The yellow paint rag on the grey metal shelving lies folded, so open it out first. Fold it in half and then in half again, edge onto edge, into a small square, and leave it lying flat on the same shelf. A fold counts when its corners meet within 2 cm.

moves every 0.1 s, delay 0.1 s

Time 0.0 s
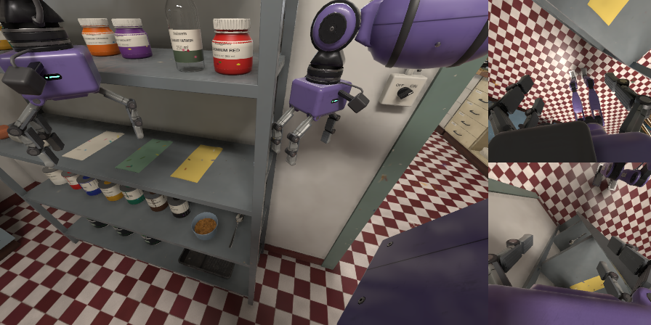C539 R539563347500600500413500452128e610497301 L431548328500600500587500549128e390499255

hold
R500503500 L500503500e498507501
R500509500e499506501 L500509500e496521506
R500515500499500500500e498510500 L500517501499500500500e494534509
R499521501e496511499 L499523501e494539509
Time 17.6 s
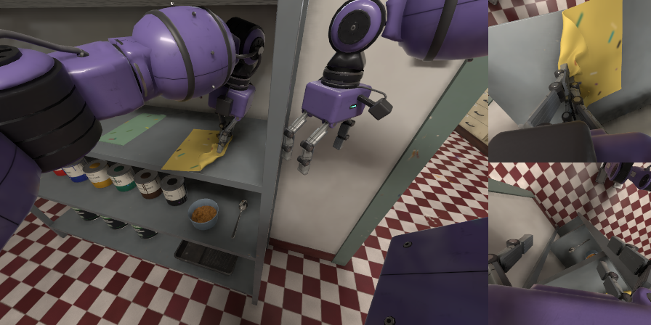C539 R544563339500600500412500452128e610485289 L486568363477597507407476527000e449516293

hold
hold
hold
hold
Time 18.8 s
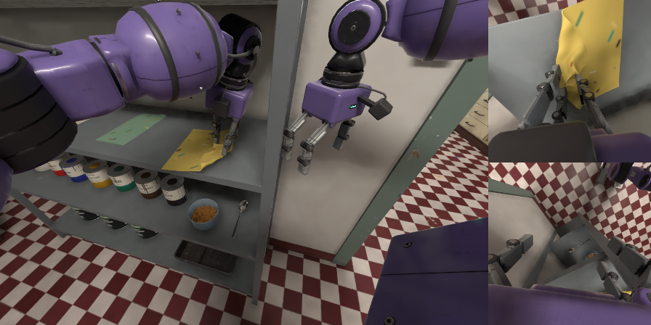C539 R544563339500600500412500452128e610485289 L486566362482597519406478526025e436516290

L498493494514502491500
L497491493513502489500
L494490492511503487500
L492489491509503486500
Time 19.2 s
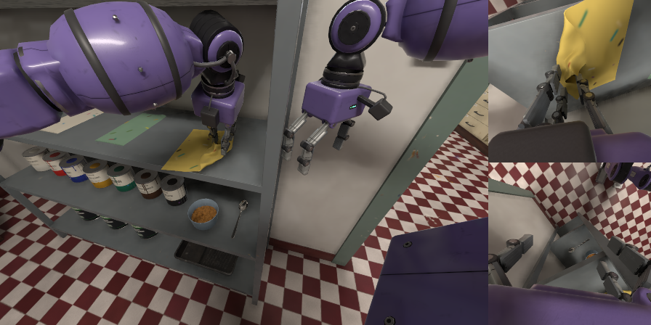C539 R544563339500600500412500452128e610486289 L485563359497592540404487525025e418519283

L489489491507503486503
L480493495503503488500
L470498499498503490504
L464501502496503490500
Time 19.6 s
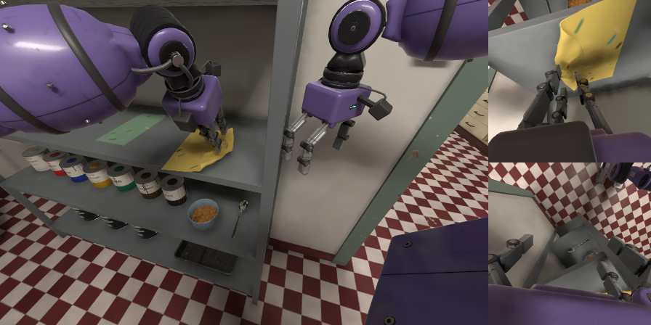C539 R544563339500600500412500452128e610486289 L478559356516587547404503529025e403525274

L463501503496502491505
L467501502496502493500
L475500501497502494500
L486500501498501497500
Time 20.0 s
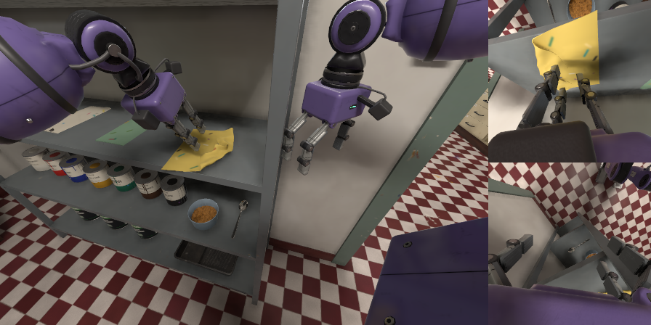C539 R544563339500600500412500452128e611486289 L463559357529587541407517532030e395529267

hold
hold
hold
L502503505496497503497
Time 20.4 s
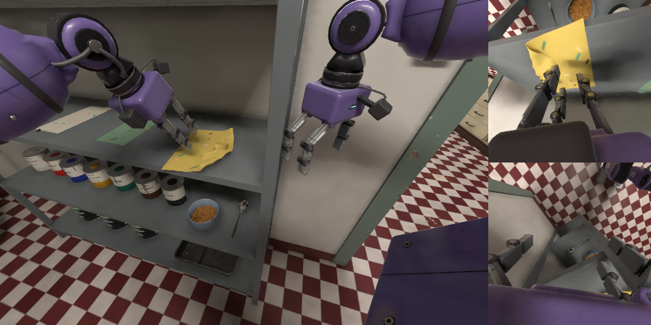C539 R544563339500600500412500452128e610486289 L461559357531587540407518532030e395529267

L503506512492494505494
L504507516489494507500
L504508515488494508500
L504508511488496509500
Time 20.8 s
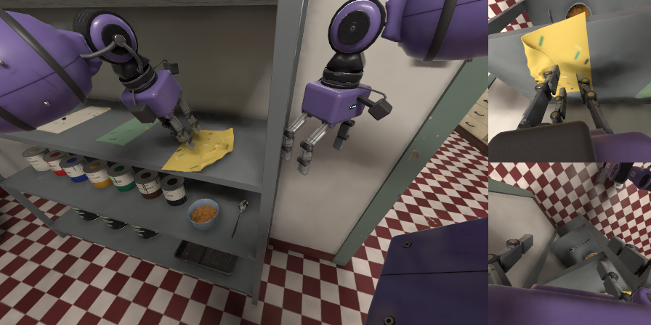C539 R544563339500600500412500452128e610486289 L462562362521593529404515523029e407525277

L503508508488498509500
L503508508488500510500
L503508508488500509500
L504507506489500508500
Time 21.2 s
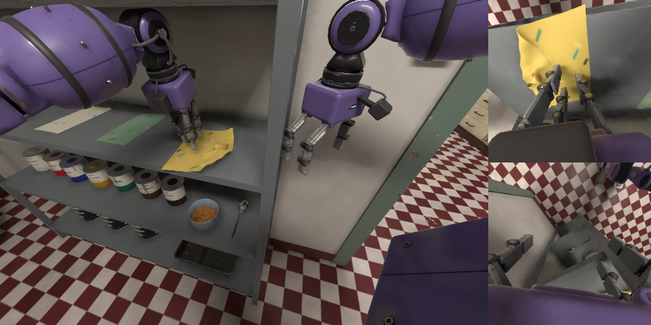C539 R544563339500600500412500452128e610486289 L463565366508599511402506519024e424520287

L503507504492500506500
L501508503496500504500
L500509501498500502500
L500508500
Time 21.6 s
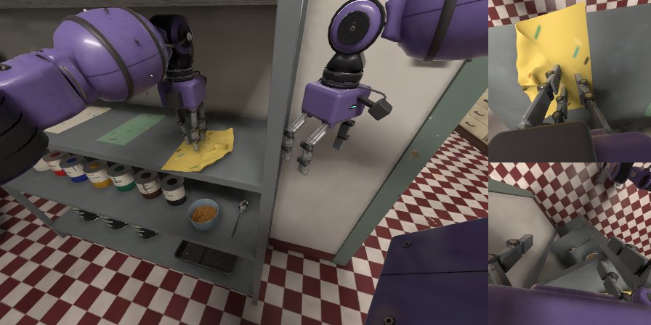C539 R544563339500600500412500452128e610486289 L464569368500600500402500518024e434520290

L498506501
L491503506501501500500
L482502511500503500500
L478502513500505500500
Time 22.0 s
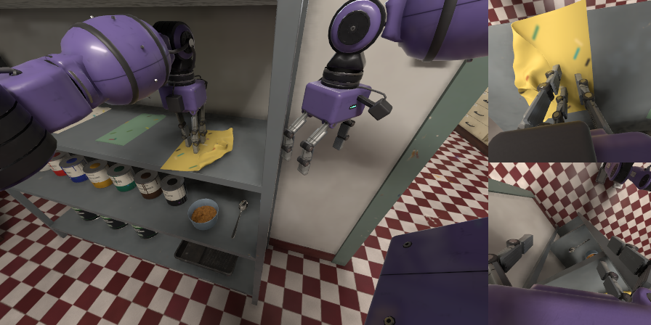C539 R544563339500600500412500452128e610486289 L462570370500600500402500520023e435521291

L478502514500505500500
L479502513500504501500
L482502512501504500500
L488502508500502499500
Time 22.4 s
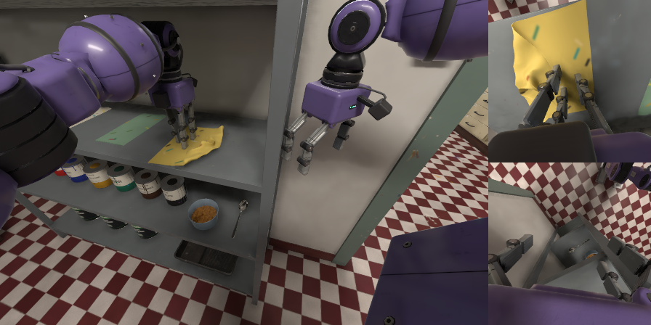C539 R544563339500600500412500452128e610486289 L453570375500600499404500526023e442520293

L495502503500501498512
L502502500
L504502499500500500523
L507502499
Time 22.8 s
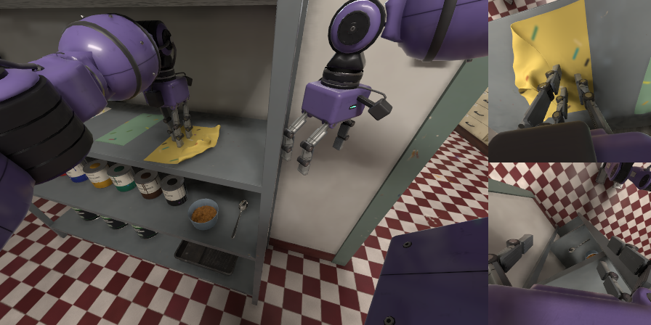C539 R544563339500600500412500452128e611486289 L451570376502600500404502528026e444520293

L507502499500500501527
L506503499
L506503498500500500513
L507503498
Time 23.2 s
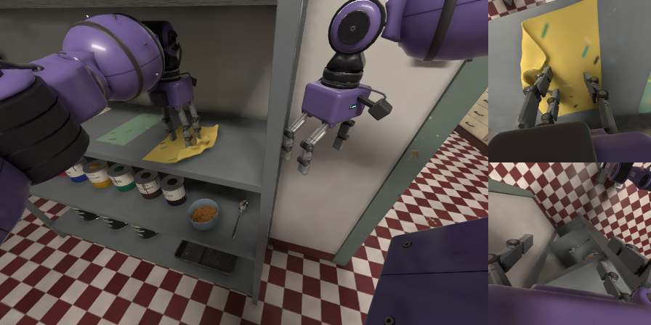C539 R544563339500600500412500452128e610486289 L454570375501600500404501528060e442520293

L506503499500500499515
L507503499
L506504498500500500515
L507504498
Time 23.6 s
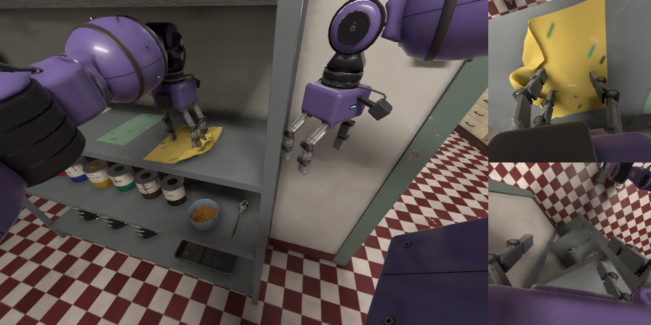C539 R544563339500600500412500452128e610486289 L457571375501600500404501528083e441521292

L507504498500500500515
L507504498
L506504499500500499516
L506505499
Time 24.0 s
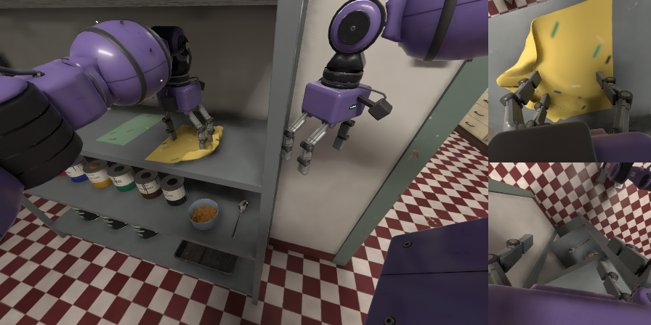C539 R544563339500600500412500452128e610486289 L460573374500600500404500528106e440522292

L507506498500500500515
L506505498
L506506498
hold
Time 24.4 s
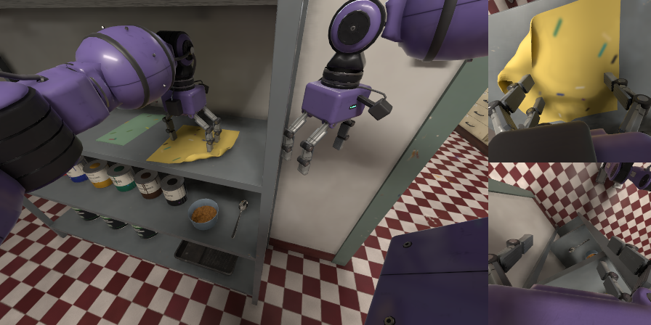C539 R544563339500600500412500452128e610486289 L462575373500600500404500528126e439523292

hold
hold
L501495500500503500490
L503489499500506499490
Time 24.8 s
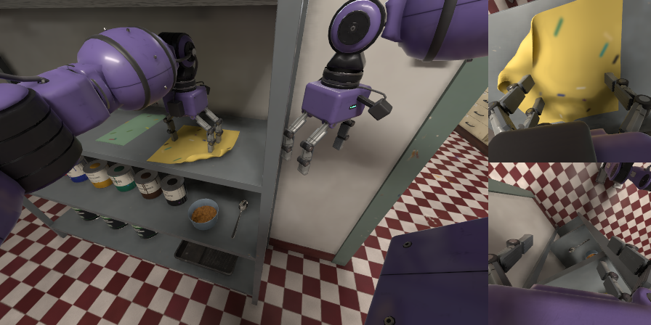C539 R544563339500600500412500452128e610486289 L463575373500600500404500528126e439523292

L504489499500511499477
L504493498499515500461
L506496498499517500500
L506497498500517500460
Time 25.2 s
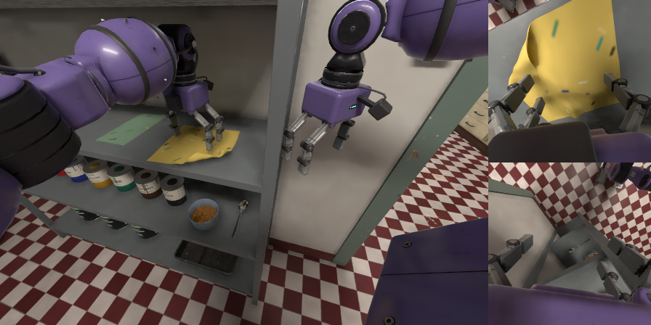C539 R544563339500600500412500452128e610486289 L465571372501600499411501546118e441521292

L506496497500517500460
L506495497500517499460
L506496498500517499460
L505497498499517500460
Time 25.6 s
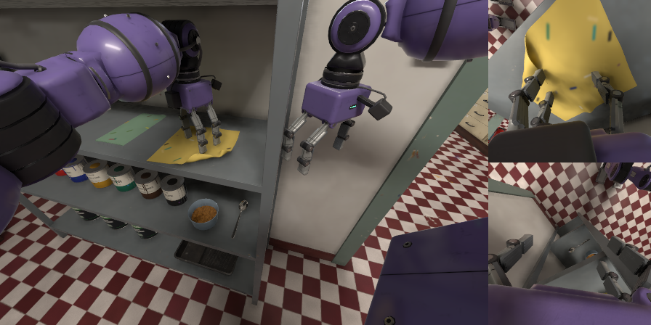C539 R544563339500600500412500452128e610486289 L468569371501600499426502568067e440520292

L506496497499517500478
L506496497500516499477
L505497498500514499500
L503500498500511500495
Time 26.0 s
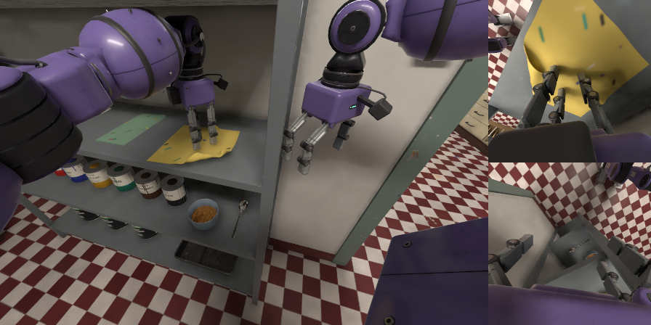C539 R544563339500600500412500452128e610486289 L470568370502600498446502584025e441519292

L503504499500507500500
L501507500
L500507500
L500505500500500500511
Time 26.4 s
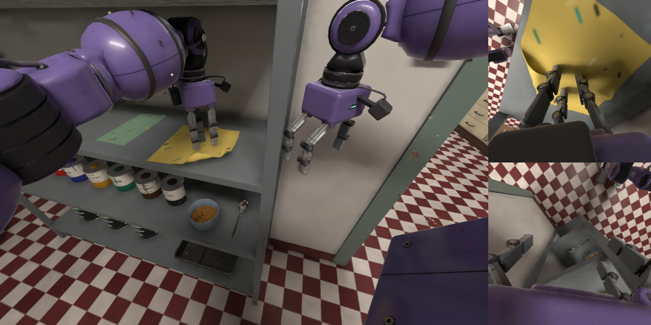C539 R544563339500600500412500452128e610486289 L471570369501600498453502588024e441520292

L501503497
L503502495500500500523
L503502494500500500500
L503502494500500500534
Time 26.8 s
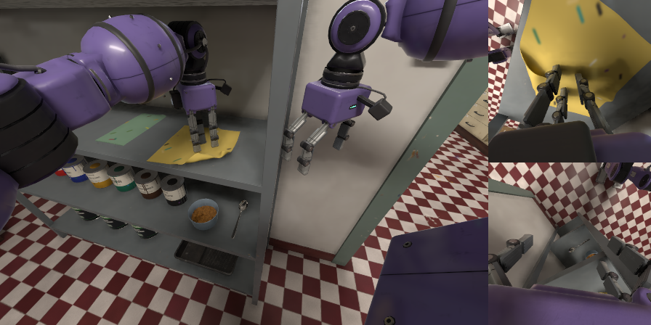C539 R544563339500600500412500452128e610486289 L472570368501600499454502589027e438521292

L502503494
L502503494500500500520
L502503494
L503503494499500500514
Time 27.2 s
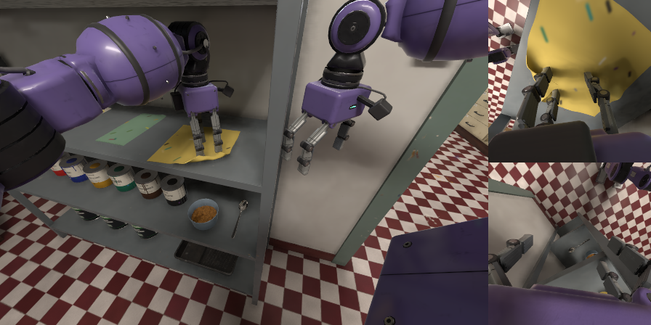C539 R544563339500600500412500452128e610486289 L473571365501600500454501589070e435521291

L503503494499500500500
L503504495500500500515
L503504495
L503504494499500500516
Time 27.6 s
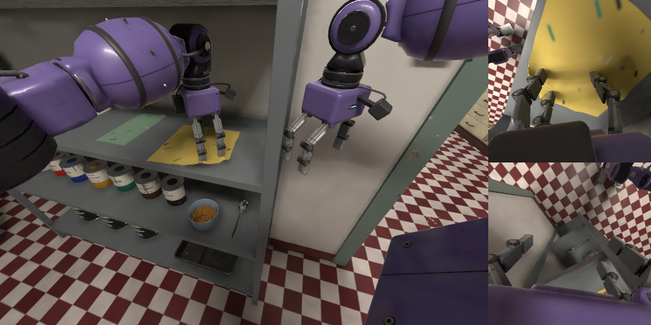C539 R544563339500600500412500452128e610486289 L474572363500600500454500589092e433522290

L503504494
L503504494500500500515
L503505494
L503505494500500500515
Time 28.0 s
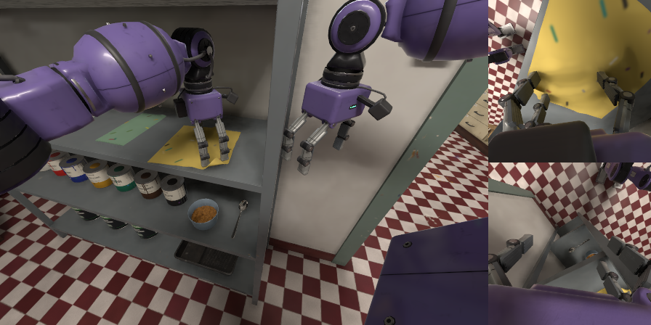C539 R544563339500600500412500452128e610486289 L476573360500600500454500589114e431523290

L503505495
L502506495
L501504497
hold
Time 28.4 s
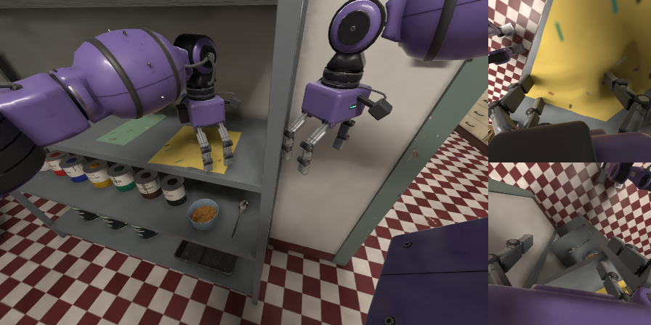C539 R544563339500600500412500452128e610486289 L477575358500600500454500589127e429524289

hold
L500502500500500500500
L499502501
L492502506
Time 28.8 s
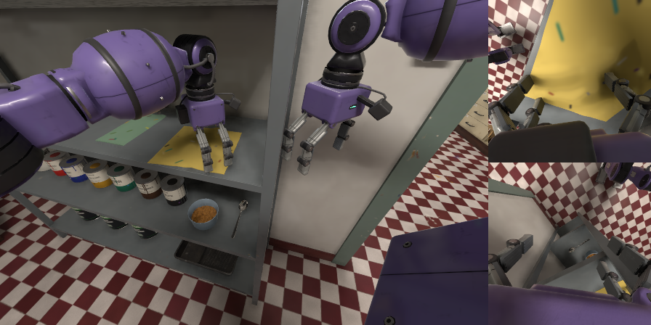C539 R544563339500600500412500452128e610486289 L476575358500600500454500589127e429524289

L485502511
L482502514
L484502514
L490502509
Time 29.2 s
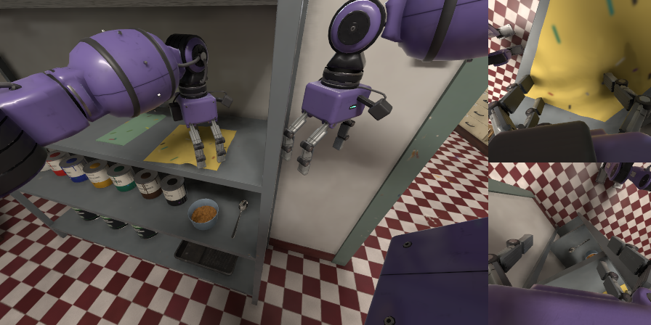C539 R544563339500600500412500452128e610486289 L470575363501600499454501589127e431524290

L496502503
hold
hold
L497495500501497500494
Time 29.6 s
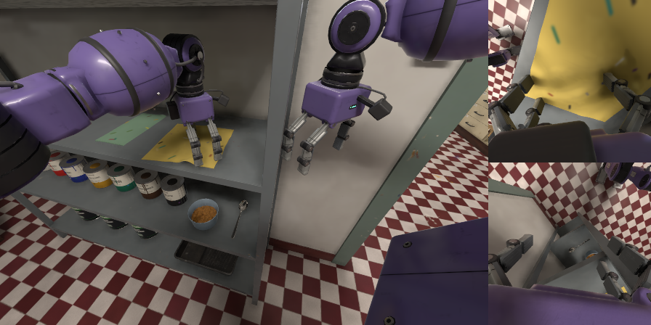C539 R544563339500600500412500452128e610486289 L469575364501600499454501589127e431524290

L494488499502494500490
L490487497503489499490
L487492495503484498477
L484496494503482497500
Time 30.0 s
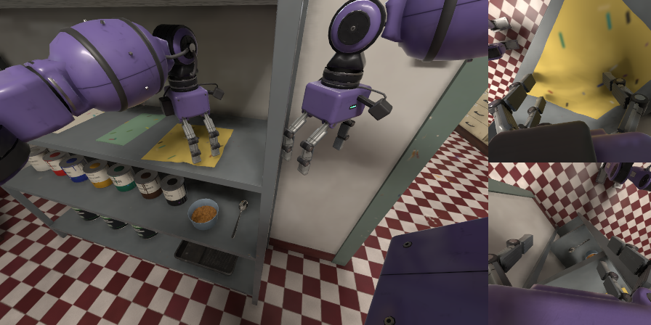C539 R544563339500600500412500452128e610486289 L465571363502600503440498580108e425522287

L485496495503482497486
L485495495503482497500
L485495494502482497488
L485495494502483497500
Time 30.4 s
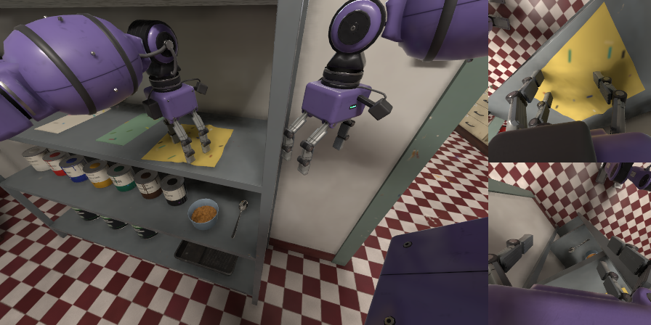C539 R544563339500600500412500452128e610486289 L459569360504600509420498560087e415522282

L485496495503483498488
L485496495503482498500
L485495495503482497490
L486496495501482497500
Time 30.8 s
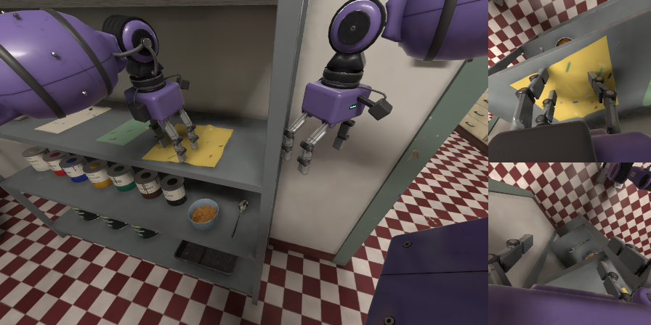C539 R544563339500600500412500452128e610486289 L452567358505599515406499535068e407522277

L486498496499482498493
L486500498498483499500
L487501499497483499494
L487501500496482499500
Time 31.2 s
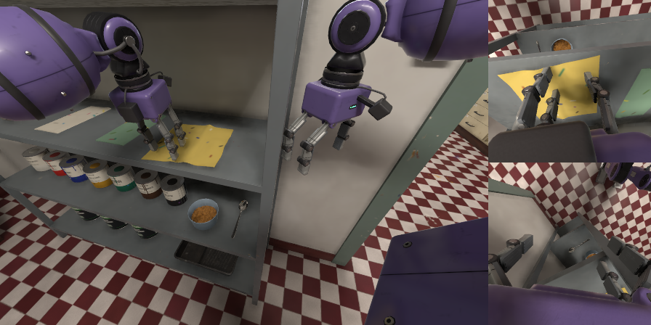C539 R544563339500600500412500452128e610486289 L446566357503599514400502509055e405522275

L487501500496482499495
L487501499496482499500
L487501499496482499494
L487501499496482499500
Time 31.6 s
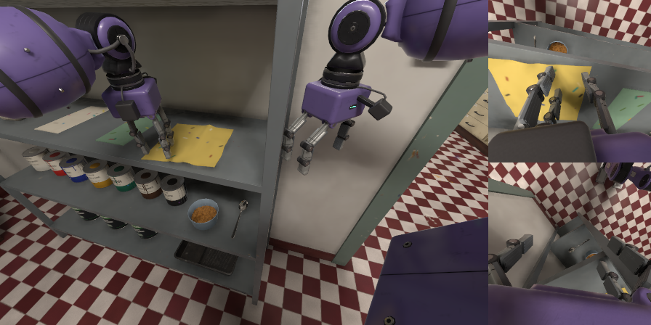C539 R544563339500600500412500452128e610486289 L440567356502600508402504481045e405521275

L487502499497482499494
L487502499497483499500
L487501499496483499497
L490501500497486499500
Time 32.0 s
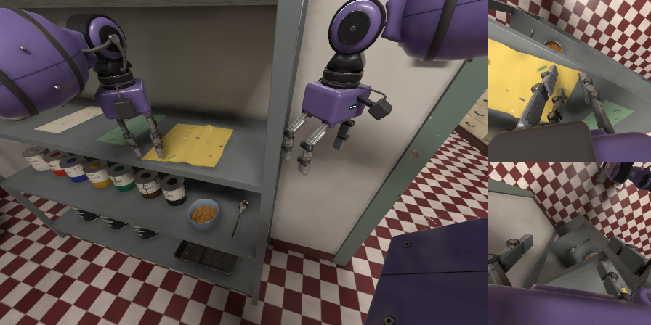C539 R544563339500600500412500452128e611486289 L434567356503600503411504455036e406521276

L493501500498490500500
hold
L499500500500499500500
hold
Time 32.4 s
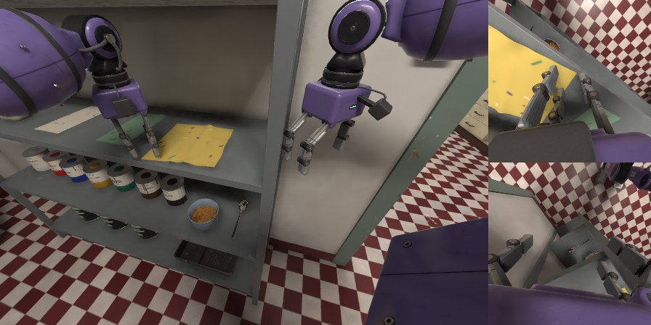C539 R544563339500600500412500452128e610486289 L432568356503600502416503447036e406521276

hold
L501504497500498500500
L501507495500496500500
L500507496
L500505499500499500493
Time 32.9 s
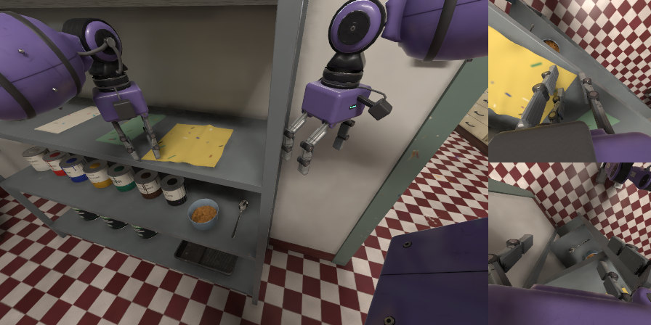C539 R544563339500600500412500452128e610486289 L433570355503600502417503444036e404523275

L502503501
L503502502500500500486
L503502503
L504502503500500499479
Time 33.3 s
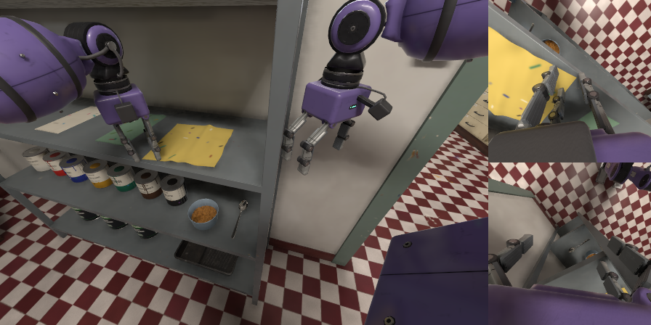C539 R544563339500600500412500452128e610486289 L433570355503600502418504443034e405523275

L503503503
L503502502500500500492
L504502502
L504502503
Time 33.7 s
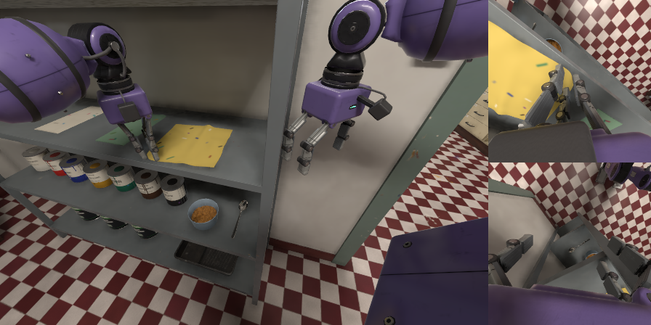C539 R544563339500600500412500452128e610486289 L435571356504600502418504443005e406523276

L504502503499500501495
L504501503500501502500
L505494501504503505500
L506487499509505507500
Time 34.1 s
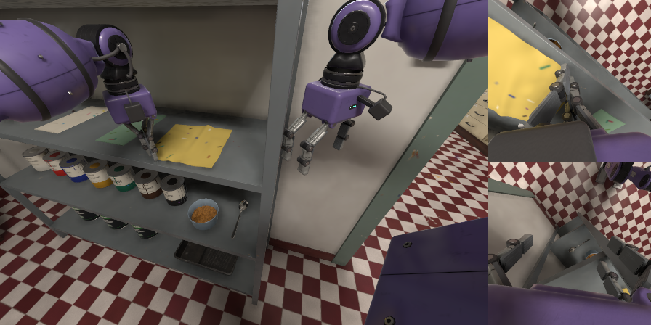C539 R544563339500600500412500452128e610486289 L436571357501600503417502444000e407522277

L507485497511508508500
L509488496511510509500
L510491497510512509500
L511492497509513509500
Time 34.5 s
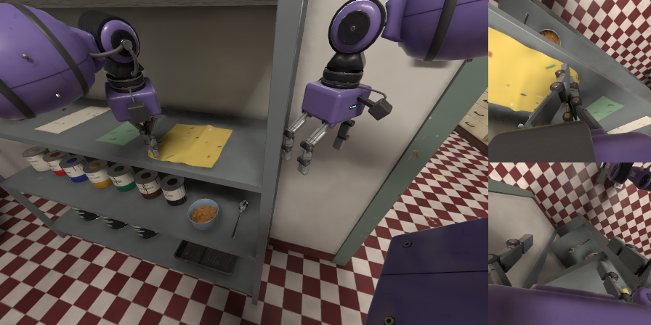C539 R544563339500600500412500452128e610486289 L440565356489597520410499456000e402519273

L510491496509512509500
L510491496509512508500
L511492496509513508500
L512492496508513509500
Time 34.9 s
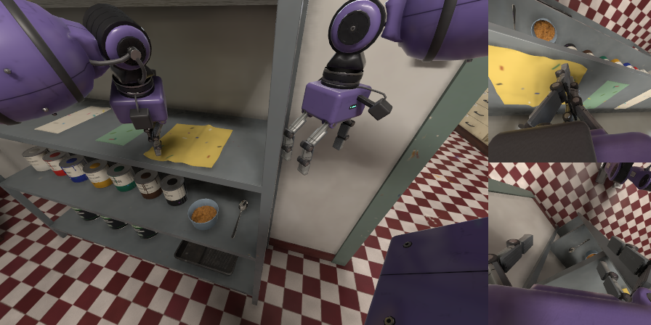C539 R544563339500600500412500452128e611486289 L446561354481590538403491476000e400516269

L513493496505513509500
L515495496502514509500
L517497496500515510500e507491504
L517498496500515511500e507491504
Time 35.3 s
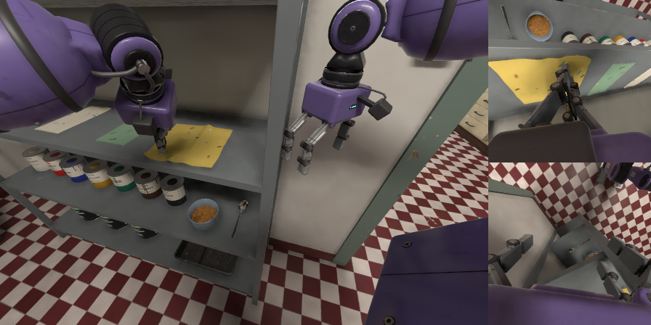C539 R544563339500600500412500452128e610486289 L451559352478586547403479493000e401513270

L517497496500515510500e507492504
L517497495499515510500
L515496496500513509500
L512498497500510507500
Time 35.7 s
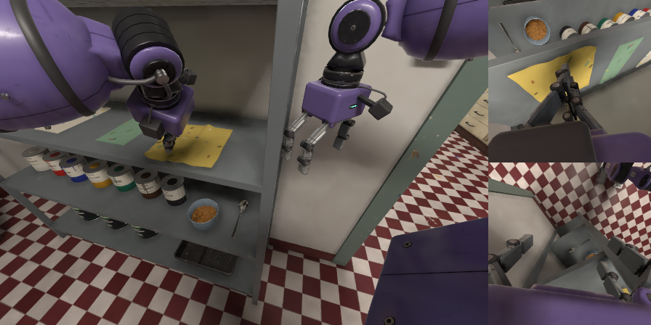C539 R544563339500600500412500452128e611486289 L459557350476582552408464515000e404510271

L506499499500506504500
hold
L500500500
hold
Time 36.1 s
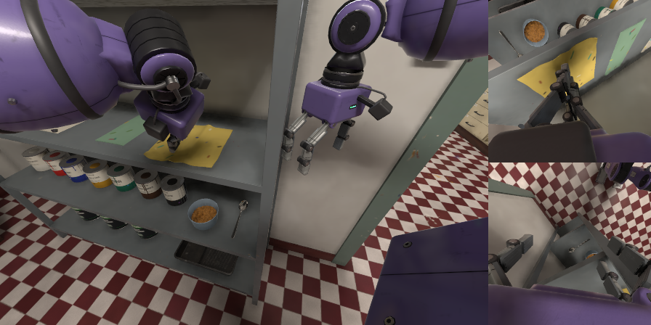C539 R544563339500600500412500452128e611486289 L461557350476581554411459521000e404509272

hold
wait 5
L494501501499496497510
L489503502498491494515
L485504502497488492500
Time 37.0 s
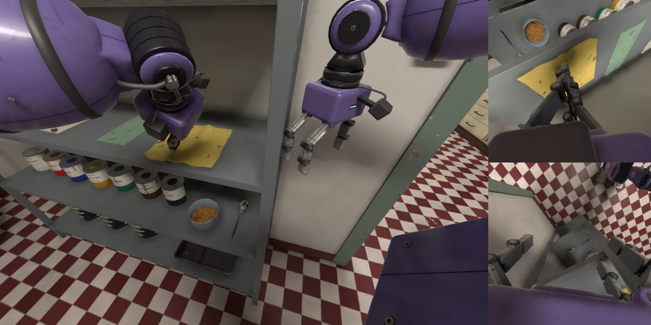C539 R544563339500600500412500452128e610486289 L459557350476582552409462518000e404510271

L483505503497486490525
L482505503498485490500
L482504503498485490524
L482504503497485490500
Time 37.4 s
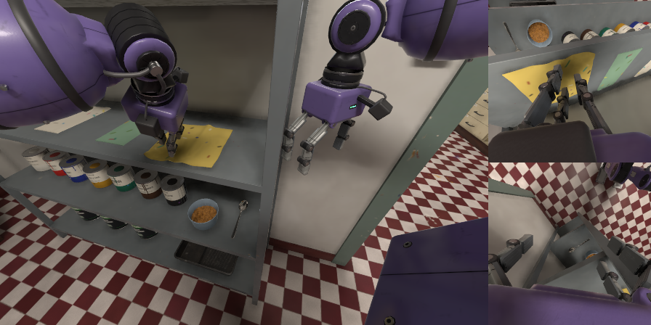C539 R544563339500600500412500452128e611486289 L452559351478587544403476499028e401513270

L482504503497485490510
L482505503498485490500
L482505503497485490505
L484505503495486491500
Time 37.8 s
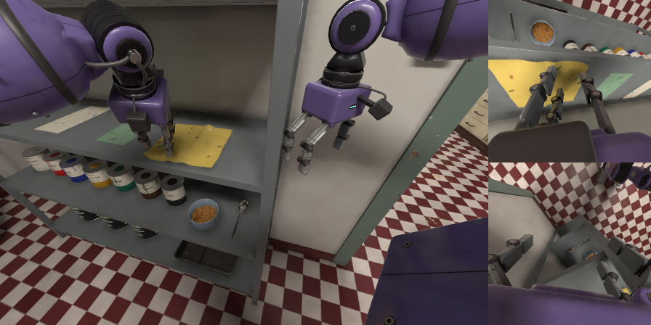C539 R544563339500600500412500452128e610486289 L444561353483592535403491477045e399516268

L486506504492488492500
L488508504489489492500
L488508505488489492500
L488507505488490492500
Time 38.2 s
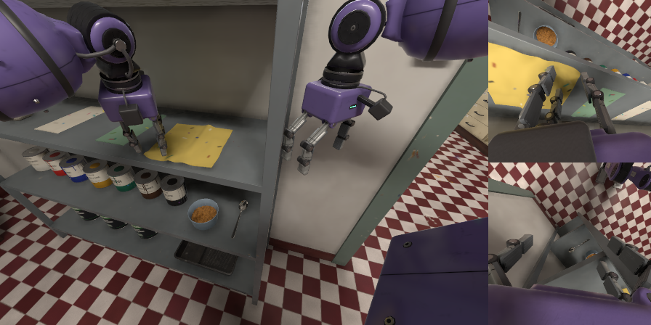C539 R544563339500600500412500452128e610486289 L438564354491598519409499460046e402519272

L489507504489491492500
L491506503491492494500
L493504502494494496500
L497501501497497498500
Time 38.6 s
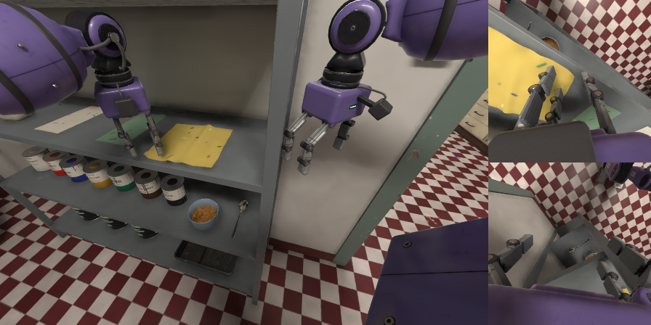C539 R544563339500600500412500452128e610485289 L433567356500600503415501448046e407520276

L499500500
hold
hold
L501505501
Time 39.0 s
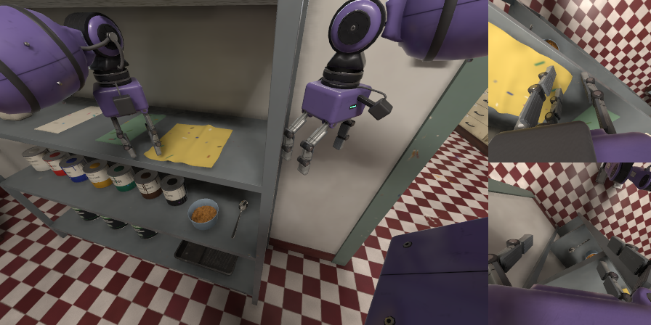C539 R544563339500600500412500452128e610486289 L433567356501600501416502447046e407520276

L502509501
L502509500
L501506500500499500495
L501504501
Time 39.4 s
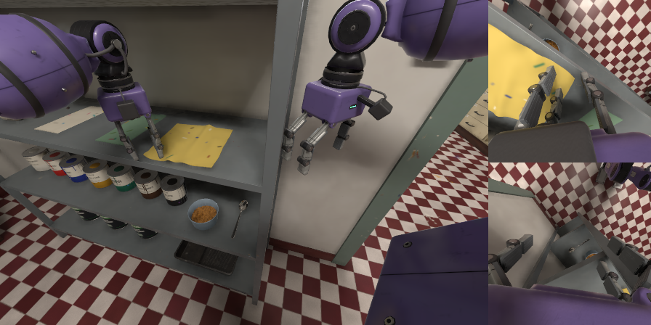C539 R544563339500600500412500452128e610486289 L433570356501600501416502446046e407522277

L502503502500500500488
L503503502
L503503502500500500488
L503503502
